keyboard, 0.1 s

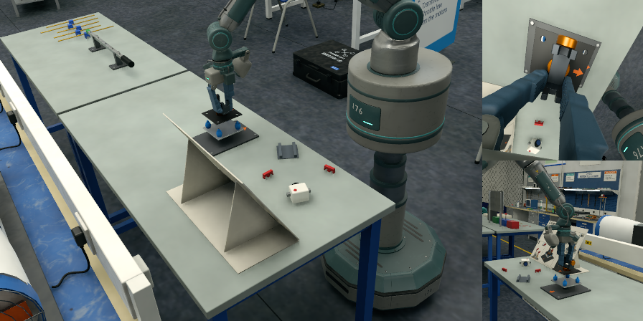R -116 781 1468, 0 100 0, 84 0 54, 27. Base. Camera 915, -5 56 82, 100 9 0

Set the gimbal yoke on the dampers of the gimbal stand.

> f3 x10
